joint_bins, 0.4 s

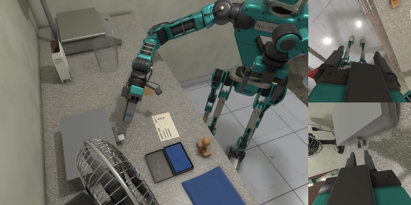R joints 42 59 -34 87 -122 46 -105, 627 -405 980, 80 9 -59, -47 -50 -73, 28. L joints 114 14 -95 92 -67 90 -103, 410 -3 1095, 0 0 -100, 0 -100 0, 94. Torso joints 205. Camera 1036 -115 1626, -61 -27 -75, -41 91 1

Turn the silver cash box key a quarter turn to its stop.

131 119 126 116 123 122 127 77 128 128 128 128 128 128 128 255 128
